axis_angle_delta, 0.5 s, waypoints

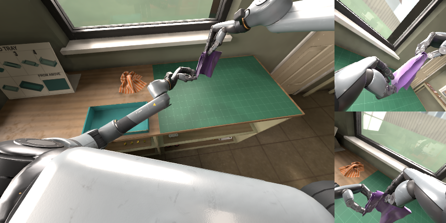R 639 -87 1114, -15 27 -95, 86 51 1, 0, tips 16 34 124, 24 50 125, 6 51 126, -13 48 121. L 594 -47 995, 20 -96 -19, -98 -21 2, 15, tips 17 -31 123, 25 -63 124, 6 -62 125, -14 -63 121. Base. Head 10 60. Camera 116 11 1416, 49 9 -87, 17 -98 0

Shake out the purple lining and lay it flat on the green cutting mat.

right position: 0.0 0.0 0.0; gripper: 0.0; thumb: 0.3 2.0 -0.7; index: -0.1 -0.9 -0.4; middle: 0.0 -0.8 -0.4; ring: 0.0 0.0 0.0
left position: 0.4 -0.3 -0.1; gripper: 2.2; thumb: 0.0 0.6 0.0; index: 0.1 -0.6 0.0; middle: 0.0 -0.6 0.0; ring: 0.0 -0.5 0.0
base: 0.0 0.0 0.0
head: -0.1 -0.1
